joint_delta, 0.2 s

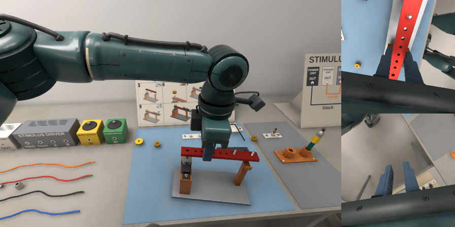R joints 55 135 -33 137 -52 91 -49, 179 -396 1079, -1 0 -100, 89 -45 -1, 20. L joints 109 -5 -96 87 110 -83 -11, 354 -121 998, -1 -1 -100, -98 19 0, 24. Torso joints 360. Base. Head -6 37. Camera 116 -9 1301, 79 -8 -60, -10 -100 0

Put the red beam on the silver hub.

L498500500501498502497477 B500500500 E500500
